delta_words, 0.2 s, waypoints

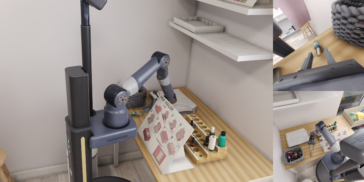R 93 982 1712, -84 53 10, 11 0 99, 40. Base. Camera 1034, 2 44 90, 100 -4 0

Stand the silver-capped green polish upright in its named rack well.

R left 1 down 1 open 3 B500500500
